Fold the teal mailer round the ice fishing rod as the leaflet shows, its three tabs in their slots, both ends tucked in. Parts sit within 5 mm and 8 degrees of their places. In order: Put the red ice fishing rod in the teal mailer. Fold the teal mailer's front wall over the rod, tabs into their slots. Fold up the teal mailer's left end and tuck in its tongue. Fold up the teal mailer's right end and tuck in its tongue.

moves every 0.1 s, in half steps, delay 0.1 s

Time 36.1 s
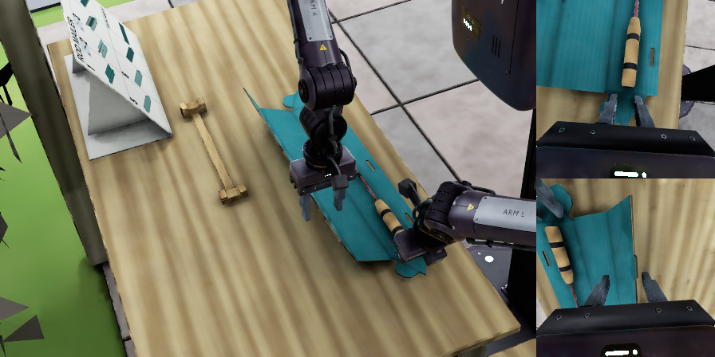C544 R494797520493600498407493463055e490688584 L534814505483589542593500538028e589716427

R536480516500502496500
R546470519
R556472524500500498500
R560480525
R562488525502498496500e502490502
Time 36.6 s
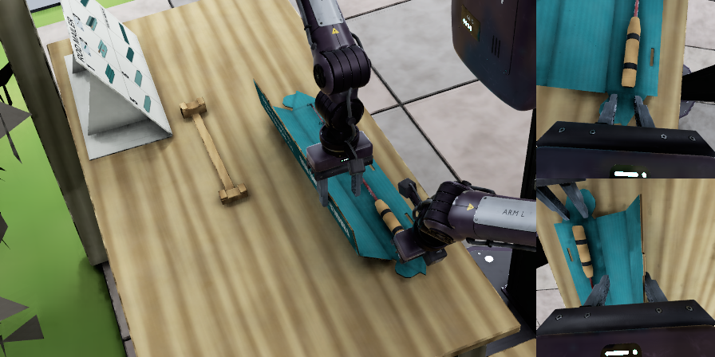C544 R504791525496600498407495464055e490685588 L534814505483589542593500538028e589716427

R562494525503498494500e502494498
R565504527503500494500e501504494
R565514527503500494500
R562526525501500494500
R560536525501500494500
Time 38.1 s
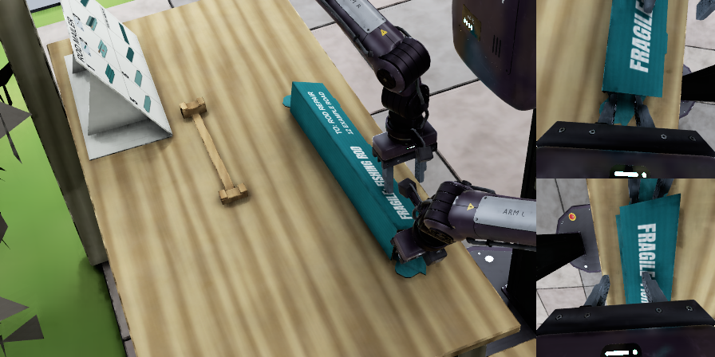C544 R534800537500600499407499464054e490693582 L534814505483589542593500538028e589716427

R510530503
R506526503
R502522500
R500518500
R498516500
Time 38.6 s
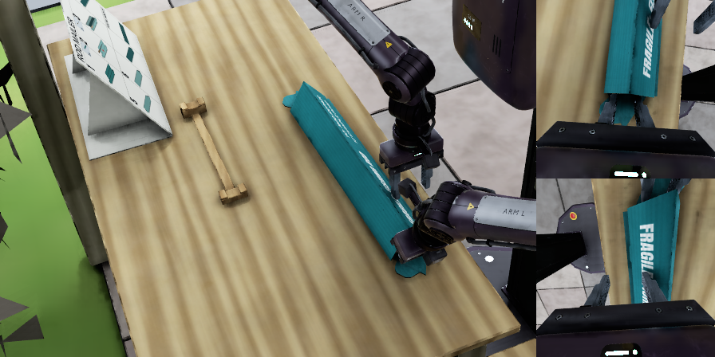C544 R537806538500600500407500464054e491696579 L534814505483589542592500538028e588716427

R492514497
R487514494
R483514492
R483514492
R485518494
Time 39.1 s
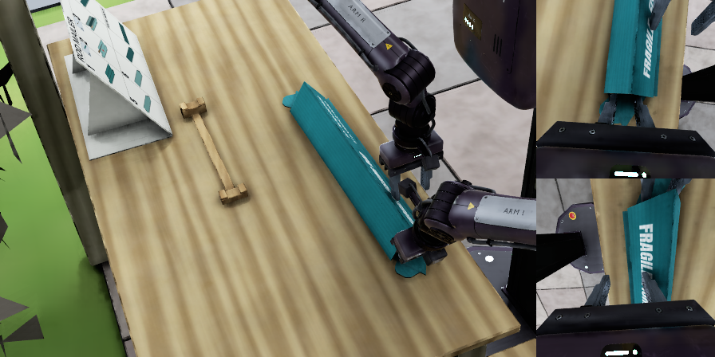C544 R537806538500600500407500464053e491697579 L533814505483589541592500538028e588716427

R490522495
hold
R490522495
hold
hold
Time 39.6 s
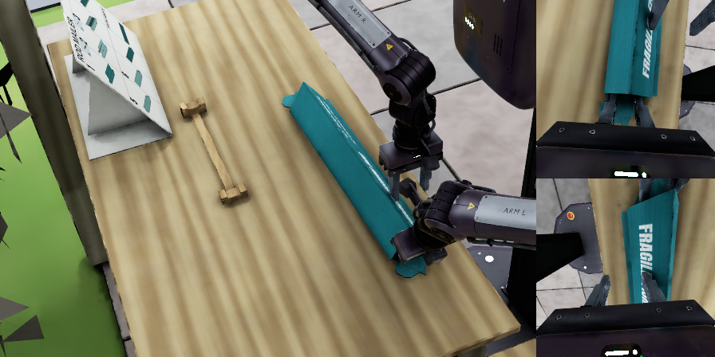C544 R537806538498600499407498464053e491697579 L533814505483589541592500538028e588716427

R489516495
R487510494
R481510492
R483512492
R487516493
R492522495
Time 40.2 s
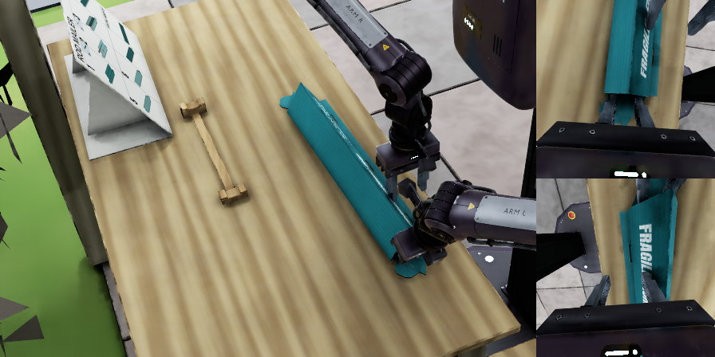C544 R535806537500600500407500464053e490697580 L533814505482589541592500539028e589716427

hold
hold
R510512503
R523500511500500496510 L504524502
R513470511500498496500 L502506502
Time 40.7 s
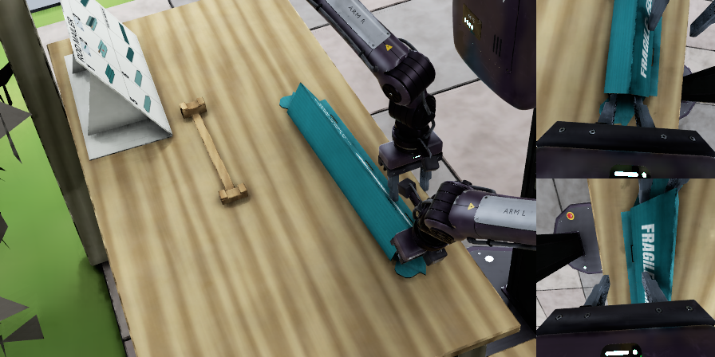C544 R537807538499600499407499464055e491697579 L533814505482589541592500539028e589716427

R491438509500496498500e497450528 L502488502496502498510e490488501
R465432504e495440542 L500482496487502494500
R446448498e495456548 L503484490477502491521
R428490496e491484547 L502494484473500491500
R424532498e493510527 L500498480471500489511
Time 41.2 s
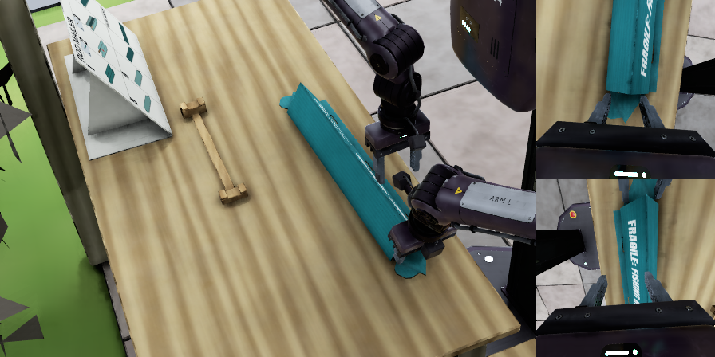C544 R529793538500600499407500463063e490687587 L533811503488594531593500538049e584714427

R452572501 L498498478471500489500
R486590502500500500492 L498496478471500489511
R504570504 L502496478471500489500
R504538502 L502496480473500489500
R502516502 L501496488483500494500
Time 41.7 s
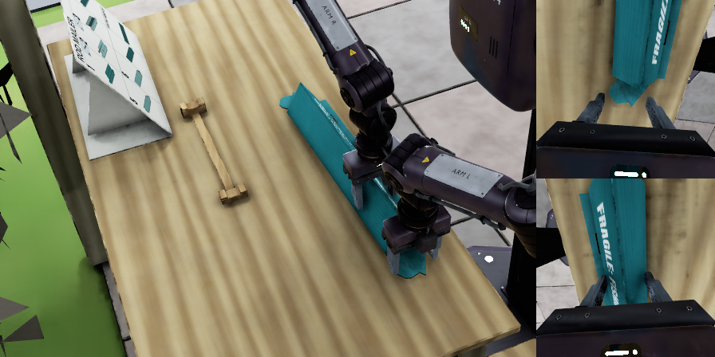C544 R520810538501600500407501463063e488697589 L533810497498600505592500538070e568711433

R502512502
R502516502
R502522502500500500494
hold
hold
